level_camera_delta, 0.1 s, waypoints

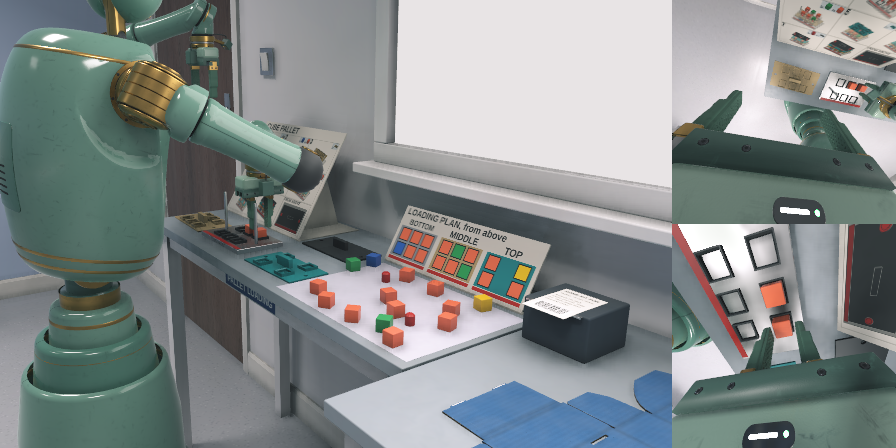R -187 388 1508, 0 100 0, 82 0 57, 31. L -369 82 1795, 0 100 0, 56 0 -83, 110. Base. Camera 441, 0 25 97, 100 0 0

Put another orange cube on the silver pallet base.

R526484493500501500500 L500500500 B500501500
